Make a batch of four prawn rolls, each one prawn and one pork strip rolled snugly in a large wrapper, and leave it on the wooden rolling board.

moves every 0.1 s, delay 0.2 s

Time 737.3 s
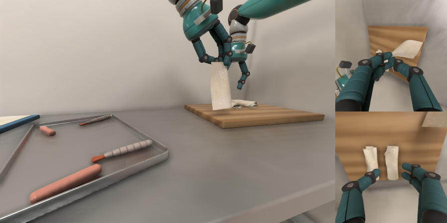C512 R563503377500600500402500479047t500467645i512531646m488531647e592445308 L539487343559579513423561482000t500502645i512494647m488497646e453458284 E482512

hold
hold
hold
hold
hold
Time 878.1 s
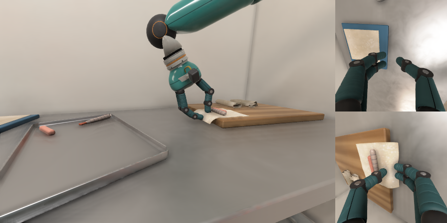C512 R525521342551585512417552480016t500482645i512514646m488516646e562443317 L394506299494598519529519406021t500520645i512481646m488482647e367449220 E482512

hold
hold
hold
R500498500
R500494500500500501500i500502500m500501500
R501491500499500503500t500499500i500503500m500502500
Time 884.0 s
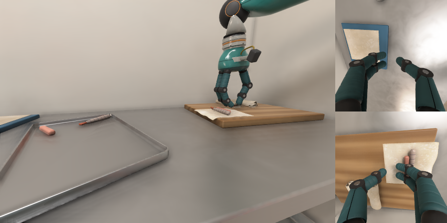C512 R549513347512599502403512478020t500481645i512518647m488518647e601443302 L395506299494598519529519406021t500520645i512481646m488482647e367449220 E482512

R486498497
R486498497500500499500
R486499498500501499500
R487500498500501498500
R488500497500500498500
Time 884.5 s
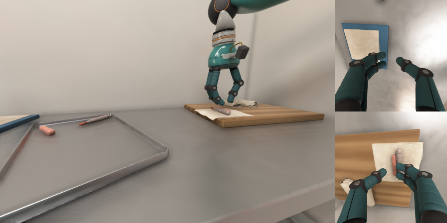C512 R541512345513599503403514478020t500481645i512518647m488518647e595442305 L395506299494598519529519406021t500520645i512481646m488482647e367449220 E482512

R490500498501500498500
R493500498
R496500499
hold
hold
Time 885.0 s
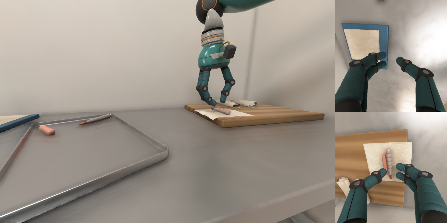C512 R536512344516599504404517479020t500481645i512518647m488518647e591442308 L394506299494598519529519406021t500520645i512481646m488482647e367449220 E482512

hold
R499501500500500499500
R497502499500500497500
R494502498501500496500e489495504
R493501498501501495500
R492501498501501495500
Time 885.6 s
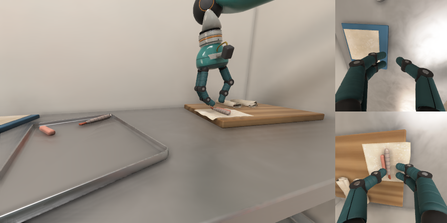C512 R534513344519598504404520479020t500481645i512518647m488518647e588441309 L394506299494598519529519406021t500520645i512481646m488482647e367449220 E482512

R493502499501500495500
R492501499502500494500
R492502498502500494500
R492502498501500494500
R492502498501500494500
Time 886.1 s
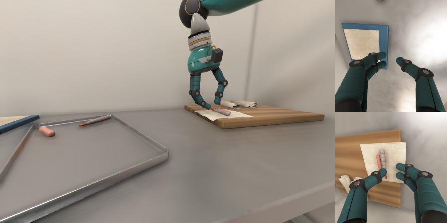C512 R530514343529595507407530480020t500481645i512518647m488518647e580441312 L395507299494598519529519406021t500520645i512481646m488482647e367450220 E482512

R493502498501500493500
R493503499502500494500
R493504499502500494500
R494505499501500494500
R495505499501500494500
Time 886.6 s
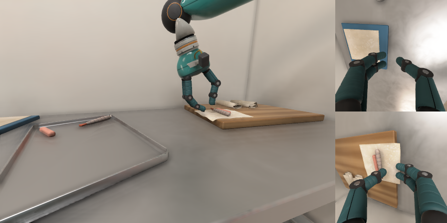C512 R527515342540591509411541481020t500481645i512518647m488518647e570441315 L395507299494598519529519406021t500520645i512481646m488482647e367449220 E482512

R496505500501500495500
R496506500501500496500
R497507500501500496500
R498507500501500496500
R500507500
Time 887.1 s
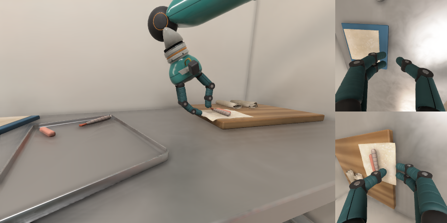C512 R524518342549586511415550482020t500481645i512518647m488518647e563443316 L395507299494598519529519406021t500520645i512481646m488482647e367449220 E482512

R502507500e498500500
R504506500
R506503500
R507502501
R506501501
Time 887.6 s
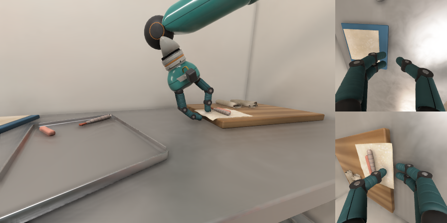C512 R525521342552585511417553483020t500481645i512518647m488518647e562443317 L394506299494598519529519406021t500520645i512481646m488482647e367449220 E482512

R504500501
R502500501
hold
hold
R502500501
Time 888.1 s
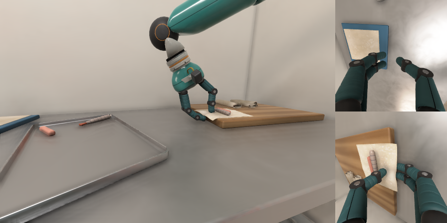C512 R528521343551585511417553483020t500481645i512518647m488518647e564443316 L394506299494598519529519406021t500520645i512481646m488482647e367449220 E482512

R503499501
R503499500
R502498500
R500497500500500501500
R500496500499500502500
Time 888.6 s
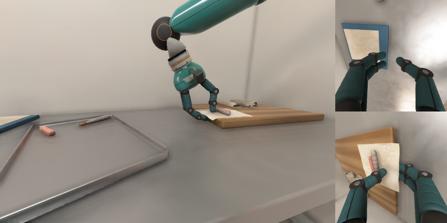C512 R529521343551585511417553483020t500481645i512518647m488518647e565443316 L394506299494598519529519406021t500520645i512481646m488482647e367449220 E482512

R499496500499500502500
R499497500500500502500
R499498500500500501500
R500499500
hold
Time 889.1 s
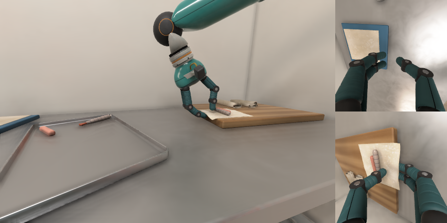C512 R528519343549587511415550482020t500481645i512518647m488518647e567442316 L395506299494598519529519406021t500520645i512481646m488482647e367449220 E482512

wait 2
Rt500501500i500498500m500498500
Rt500505500i500494500m500494500
hold
Rt500505500i500494499m500494499
Rt500505500i500499499m500499499
Rt500505500m500500499
Rt500505500
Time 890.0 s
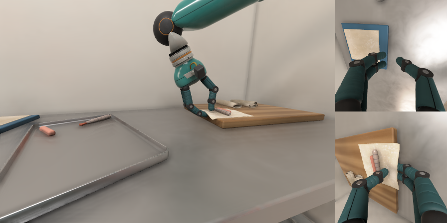C512 R528519343549587510415550482011t500486645i512514647m488514647e566442316 L394506299494598519529519406021t500520645i512481646m488482647e367449220 E482512

Rt500505500
Rt500505500
Rt500505500
Rt500505500
Rt500501500m500498500
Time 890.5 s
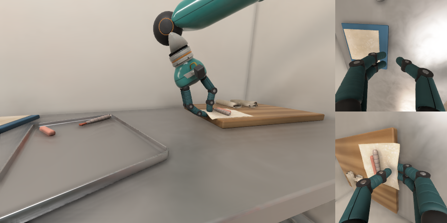C512 R528519343549587510415550482004t500494646i512515647m488515647e566442316 L394506299494598519529519406021t500520645i512481646m488482647e367449220 E482512

Rt500504498i500495499m500495499
Rt500504497i500494498m500494498
Rm500494498
hold
hold
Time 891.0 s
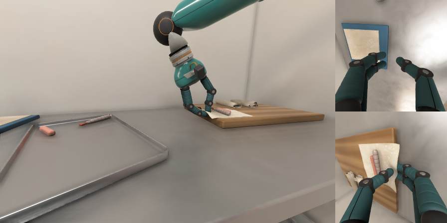C512 R528519343549587510415550482000t500498644i512513646m488514647e566442316 L394506299494598519529519406021t500520645i512481646m488482647e367449220 E482512

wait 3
R501499500
R501498501500500501500
R501496501499500503500
R501495501499500504500
R502494501499500506500
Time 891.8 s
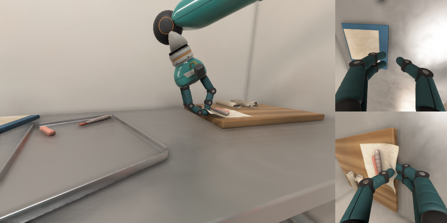C512 R528519343548587510415549482000t500499643i512512646m488513646e567442316 L394506299494598519529519406021t500520645i512481646m488482647e367449220 E482512

R503494500498500508500
R505494500498500509500
R506495501498500509500
R506496501498500510500
R506496501498500510500
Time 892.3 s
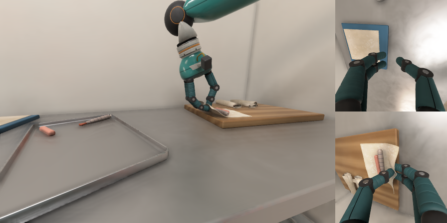C512 R530515343535593507409536481000t500499644i512511645m488512646e578441313 L394506299494598519529519406021t500520645i512481646m488482647e367449220 E482512

R506496501498500510500
R506497501497500510500
R507498501497500510500
R507499502498500510500
R507499502498500510500
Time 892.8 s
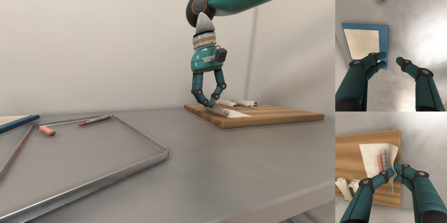C512 R533514344517599503404517480000t500499643i512511645m488512646e590442308 L394506299494598519529519406021t500520645i512481646m488482647e367449220 E482512

R507499502498500511500
R507500501498500511500e518501489
R507501501498500510500
R506500502498500510500
R506501502498500510500
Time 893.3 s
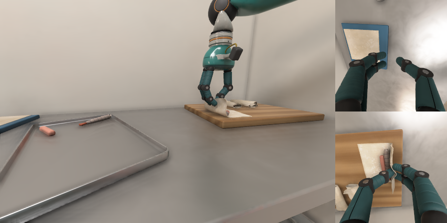C512 R536513344498600500402498479000t500499643i512511645m488512646e598444304 L395506299494598519529519406021t500520645i512481646m488482647e367449220 E482512

R505501502498500510500
R505502502497500511500
R505502502497500511500
R506501501498500510500
R505500501499500508500
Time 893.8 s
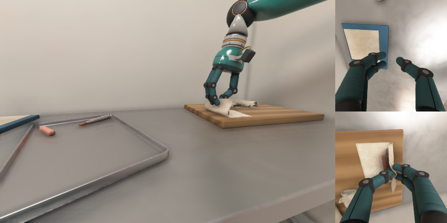C512 R539514345477597495405476480000t500499643i512511645m488512646e607447298 L394506299494598519529519406021t500520645i512481646m488482647e367449220 E482512

R503500501499500506500
hold
hold
R500500500
hold
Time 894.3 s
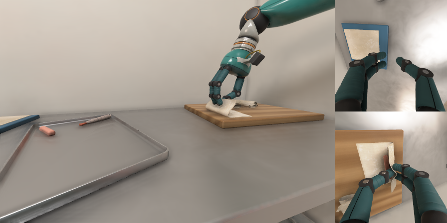C512 R540514346466594493408465481000t500499643i512511645m488512646e610448296 L394506299494598519529519406021t500520645i512481646m488482647e367449220 E482512

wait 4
R502500500500500501500
R503501500500500502500
R504502501499500502500
R504502501499500502500
R503502501
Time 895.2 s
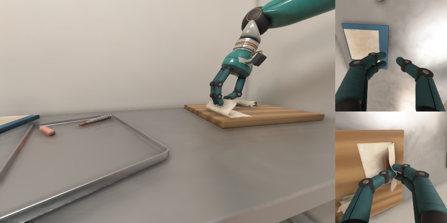C512 R541514346464593492409464481000t500499643i512511645m488512646e611449295 L395506299494598519529519406021t500520645i512481646m488482647e367449220 E482512

R502501501
hold
hold
R501500500500500499500i500498500
R502501500500500498500t500499500
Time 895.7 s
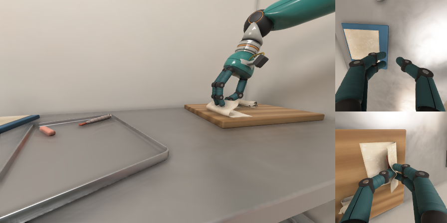C512 R542515346463593492409462481000t500499643i512511645m488512646e612449295 L395506299494598519529519406021t500520645i512481646m488482647e367449220 E482512

R502501500501500497500t500493501i500499500m500498500
R501501500501500496500t500490502i500500501m500499501
R501501500501500496500t500490502m500500501
R502501500501500496500t500494501
R501500500501500496500
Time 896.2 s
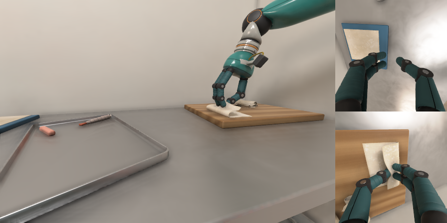C512 R543515346469595494407468480004t500490645i512511647m488511647e611449295 L394506299494598519529519406021t500520645i512481646m488482647e367449220 E482512

R500500500
R500500500500500499500
R500500500
hold
hold
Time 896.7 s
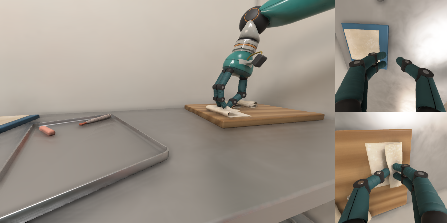C512 R544516346473596494406472480006t500488645i512511647m488511647e610448296 L395506299494598519529519406021t500520645i512481646m488482647e367449220 E482512

R502500500500500498500t500499500i500502500m500502500
R503500501501500496500t500493500i500507500m500507500
R503500501501500494500
R503500501501500494500
R501500501502500495500
R501499500501500495500
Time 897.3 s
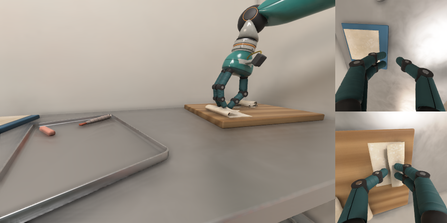C512 R545515347479598495404479480017t500482645i512517647m488517647e609448297 L394506299494598519529519406021t500520645i512481646m488482647e367449220 E482512

R500498499501500495500
R499497500501500495500
R498496500501500495500
R498495500501500494500
R498493499501500494500e492493504
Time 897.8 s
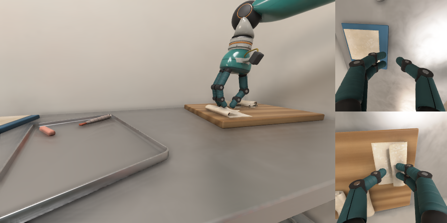C512 R545514347488599498403488480020t500481645i512518647m488518647e607447299 L394506299494598519529519406021t500520645i512481646m488482647e367449220 E482512

R497492499501500495500
R498495499
hold
R500500500
hold
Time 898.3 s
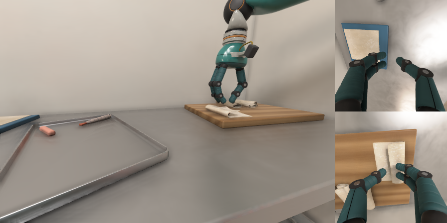C512 R544512346496600499402496480020t500481645i512518647m488518647e604444300 L395506299494598519529519406021t500520645i512481646m488482647e367449220 E482512

hold
R502501500500499501500t500505500i500494500m500494500
R504502501500499502500
R506503501499499504500t500505500m500494500
R508504501499499505500t500505500i500495500m500495500
R507505502499499505500t500503499i500497499m500497499
R505506501499499504500t500509496i500492497m500492497
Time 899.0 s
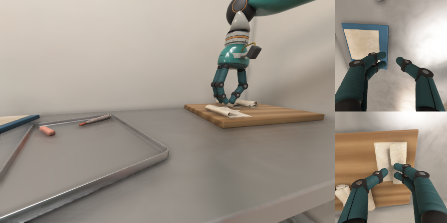C512 R546513347492600498403492478010t500486645i512513647m488512647e607446298 L394506299494598519529519406021t500520645i512481646m488482647e367449220 E482512

R503506501499499503500t500503499i500497499m500497499
R501504500t500506498i500495498m500494498
R500502499500500501500t500508497i500494497m500493497
Rt500497502i500503501m500503501
R500500500m500505502
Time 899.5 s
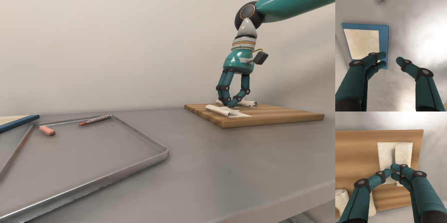C512 R548515347486599496404486477000t500493643i512506645m488506645e609447297 L394506299494598519529519406021t500520645i512481646m488482647e367449220 E482512

hold
hold
R499502500500500502500
R499504500499500503500
R500505500499500503500
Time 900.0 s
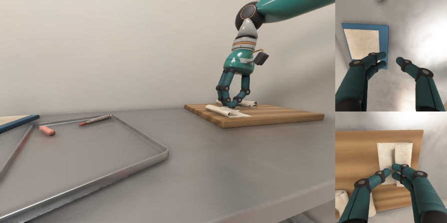C512 R548515347486599497404485477003t500490645i512510646m488509646e609447297 L394506299494598519529519406021t500520645i512481646m488482647e367449220 E482512

R500505501500500503500
R500505500
R500504500
R500503500
R500503500
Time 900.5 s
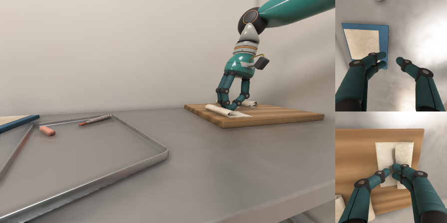C512 R548518347481598496405481477003t500489645i512510646m488509646e610448296 L395506299494598519529519406021t500520645i512481646m488482647e367449220 E482512

hold
R499503500499500500500
hold
R499502500t500498501
hold
hold
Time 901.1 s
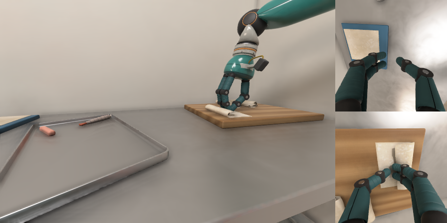C512 R548518347481598495405481477002t500490645i512510646m488509646e609448297 L394506299494598519529519406021t500520645i512481646m488482647e367449220 E482512

R499502499501500498500t500492501i500504500m500505500
R498501499501500495500
R498501499501500494500t500491502
R499501500501500495500t500493502
R500501500501500496500t500494502
Rt500494502i500502501
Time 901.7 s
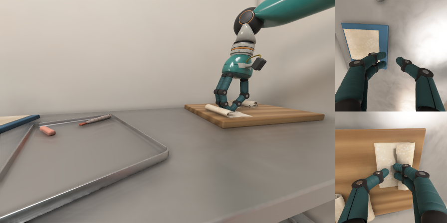C512 R547518347488599497403487477010t500485645i512513646m488513646e608448298 L394506299494598519529519406021t500520645i512481646m488482647e367449220 E482512

hold
hold
Ri500502501m500501501
Rt500496502
Ri500502501m500501501
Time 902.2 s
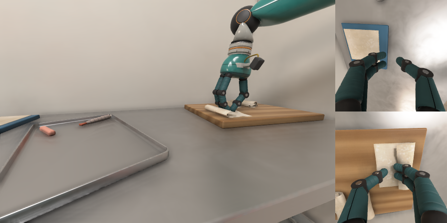C512 R547518347490599498403490477012t500484645i512513646m488514646e607448299 L395506299494598519529519406021t500520645i512481646m488482647e367449220 E482512

hold
Rt500496501
hold
R501502500500500499500t500494501i500504501m500503500
R501503500i500504500
R501503500500500498500t500494501i500504500
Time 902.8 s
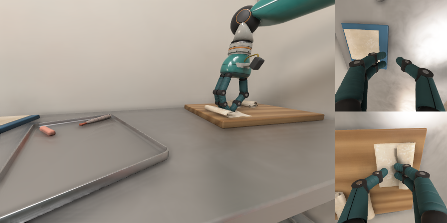C512 R547518347490599498403490477013t500484646i512514647m488514647e607448299 L395506299494598519529519406021t500520645i512481646m488482647e367449220 E482512

R500503500500500497500i500504500m500502500
Rm500502500
hold
R500503499500500499500
Rt500497500i500504501
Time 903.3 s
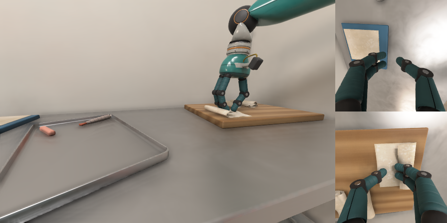C512 R547518347493600498403493477017t500482646i512515646m488516646e606447299 L394506299494598519529519406021t500520645i512481646m488482647e367449220 E482512

Rt500503499i500499500m500498500
Rt500508498i500497499m500496499
Rt500512496i500494498m500493498
hold
Rt500496502i500504503m500505502
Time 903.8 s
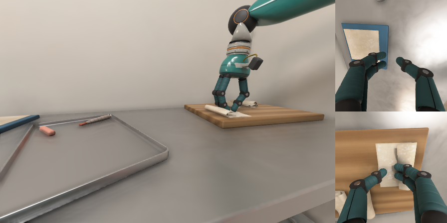C512 R547518347493600498403493477010t500485644i512513645m488513646e606447299 L395506299494598519529519406021t500520645i512481646m488482647e367449220 E482512

Ri500507503
Ri500509504m500509503
R500501500t500496501i500508502m500507502
Rt500496501i500506502m500506502
Ri500505501m500505501
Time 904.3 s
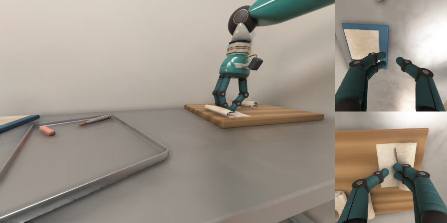C512 R547518347494600498403493477012t500486645i512515646m488515646e606447299 L394506299494598519529519406021t500520645i512481646m488482647e367449220 E482512

Rt500496501
R499502500t500495501i500505501m500505501
Rt500494501i500505501m500504500
R499502500
Rt500495501
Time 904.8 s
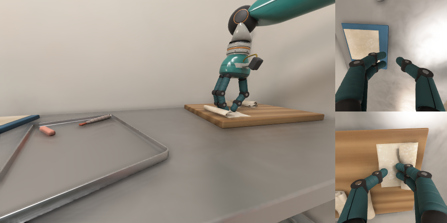C512 R547518347494600498403493477017t500483645i512518647m488519647e606447299 L394506299494598519529519406021t500520645i512481646m488482647e367449220 E482512

Ri500503500m500502500
Rm500501500
hold
Rt500502499i500497499m500498499
Rt500506498i500494498m500495498
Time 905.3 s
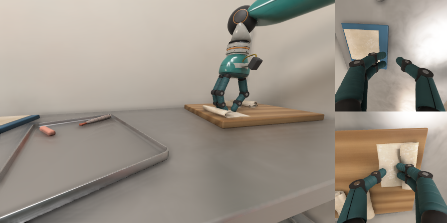C512 R547518347494600498403493477022t500481645i512519647m488520647e606447300 L394506299494598519529519406021t500520645i512481646m488482647e367449220 E482512

Rt500509497i500491498m500492498
Rt500509497i500492498m500493498
hold
Rt500501500i500499500m500499500
Rt500499502
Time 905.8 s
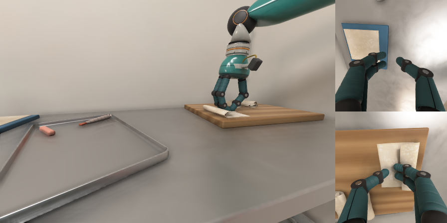C512 R547519347494600498403494477007t500488643i512512645m488514645e606447300 L395506299494598519529519406021t500520645i512481646m488482647e367449220 E482512

Rt500497502i500502501m500502501
Ri500502501m500502501
Rt500498501
Rt500498501m500501501
R501499500t500498501i500501501m500501501
R502498500t500498501
R502497500
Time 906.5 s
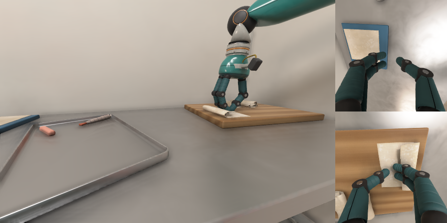C512 R547519347494600498403494477008t500487644i512512645m488514646e606447300 L394506299494598519529519406021t500520645i512481646m488482647e367449220 E482512

R501497500
R501496501t500495500i500505500m500502500
R501494501
R501493500
R501493501
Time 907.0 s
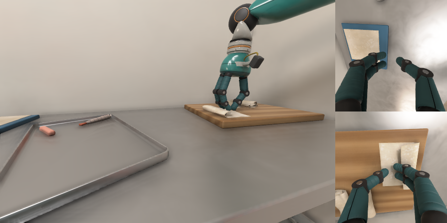C512 R548517347494600498403494477014t500484645i512515646m488516646e606447299 L394506299494598519529519406021t500520645i512481646m488482647e367449220 E482512

R501493501
R501493500
R500493500
R499495500e499495499
R499498500
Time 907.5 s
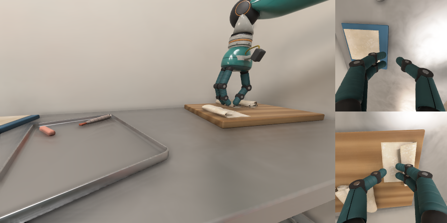C512 R548513347494600498403494477019t500481645i512518646m488517646e607446298 L395506299494598519529519406021t500520645i512481646m488482647e367449220 E482512

hold
hold
hold
R500500500500510500500t500495500i500505500m500506500
R501500500499523500500t500492500i500508500m500509500
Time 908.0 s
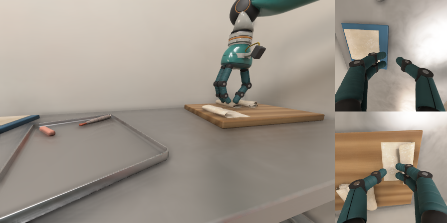C512 R548512347494600498403494477019t500481645i512518646m488517646e606445298 L395507299494598519529519406021t500520645i512481646m488482647e367449220 E482512

R501500500498536499500
R500500500497546499500
R500500500497549499500e499496499
R500500500497550499500
R500499500497551500500
